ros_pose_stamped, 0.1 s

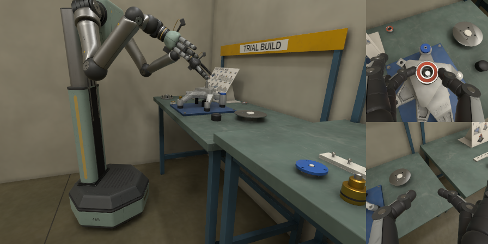R 612 -399 1117, 84 -4 -53, -6 -100 -1, 40, tips 0 -30 144, 23 103 129, 0 28 146, -23 99 133. L 693 77 999, 69 -9 -72, -14 -99 -1, 37, tips 0 28 145, 23 -78 145, 0 -26 146, -23 -78 145. Base. Camera 613 -1343 1088, -5 96 -28, 100 6 1
right_pose: {position: {x: 0.6120, y: -0.3993, z: 1.1169}, orientation: {x: 0.875, y: -0.027, z: 0.483, w: 0.010}}
right_gripper: {position: 0.0404}
right_thumb: {thumb_x: 0.0000, thumb_y: -0.0299, thumb_z: 0.1443}
right_index: {index_x: 0.0230, index_y: 0.1027, index_z: 0.1289}
right_middle: {middle_x: 0.0000, middle_y: 0.0282, middle_z: 0.1463}
right_ring: {ring_x: -0.0230, ring_y: 0.0986, ring_z: 0.1327}
left_pose: {position: {x: 0.6925, y: 0.0772, z: 0.9994}, orientation: {x: 0.925, y: -0.068, z: 0.374, w: 0.022}}
left_gripper: {position: 0.0369}
left_thumb: {thumb_x: 0.0000, thumb_y: 0.0284, thumb_z: 0.1446}
left_index: {index_x: 0.0230, index_y: -0.0778, index_z: 0.1453}
left_middle: {middle_x: 0.0000, middle_y: -0.0262, middle_z: 0.1461}
left_ring: {ring_x: -0.0230, ring_y: -0.0780, ring_z: 0.1449}
base: {forward: 0.0000, left: 0.0000, turn_left: 0.000}

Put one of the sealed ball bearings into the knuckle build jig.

right_pose: {position: {x: 0.6118, y: -0.3993, z: 1.1170}, orientation: {x: 0.875, y: -0.027, z: 0.483, w: 0.010}}
right_gripper: {position: 0.0408}
right_thumb: {thumb_x: 0.0000, thumb_y: -0.0309, thumb_z: 0.1442}
right_index: {index_x: 0.0230, index_y: 0.1023, index_z: 0.1288}
right_middle: {middle_x: 0.0000, middle_y: 0.0283, middle_z: 0.1462}
right_ring: {ring_x: -0.0230, ring_y: 0.1023, ring_z: 0.1291}
left_pose: {position: {x: 0.6914, y: 0.0768, z: 0.9826}, orientation: {x: 0.924, y: -0.068, z: 0.374, w: 0.023}}
left_gripper: {position: 0.0220}
left_thumb: {thumb_x: 0.0000, thumb_y: 0.0135, thumb_z: 0.1406}
left_index: {index_x: 0.0230, index_y: -0.0777, index_z: 0.1454}
left_middle: {middle_x: 0.0000, middle_y: -0.0038, middle_z: 0.1390}
left_ring: {ring_x: -0.0230, ring_y: -0.0777, ring_z: 0.1450}
